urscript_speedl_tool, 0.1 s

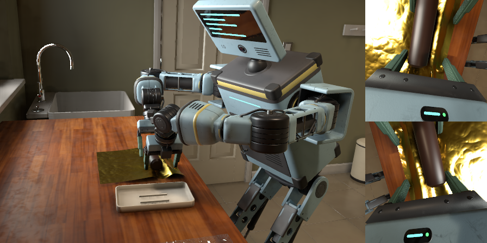R -84 480 1187, 11 90 -41, -96 0 -26, 89. L -55 480 1082, -11 91 41, 96 0 27, 89. Camera 495, 1 29 96, 100 -4 0

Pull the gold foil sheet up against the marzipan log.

speedl(in_tool([0.003, 0.017, 0.002, 0.00, 0.02, -0.01]), a=5) # right
rq_move(50) # right
speedl(in_tool([0.000, -0.014, 0.000, 0.00, 0.00, 0.00]), a=5) # left
rq_move(50) # left
